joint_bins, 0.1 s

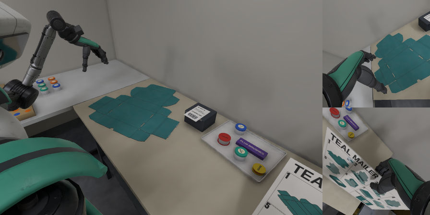R joints 85 94 -58 73 90 -90 -14, 379 -646 250, -33 4 -94, 94 -11 -33, 29, tips 15 24 125, 21 71 125, 3 66 125, -12 67 122, -28 68 109. L joints 56 48 -8 113 52 -109 24, 508 312 299, 0 0 -100, -100 0 0, 96, tips 15 12 123, 21 -106 124, 4 -106 125, -13 -107 122, -28 -104 102. Torso joints 221. Base. Camera 77 -376 576, 66 49 -57, 58 -81 -2

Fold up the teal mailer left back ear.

128 128 128 128 128 128 128 128 128 128 128 128 128 128 128 130 128 128 128 128 129 130 128 128 128 128 128 128 128 128 255 128 128 128 128 128 128 128 128 128 128 128 128 128 128 128 128 128 128 128
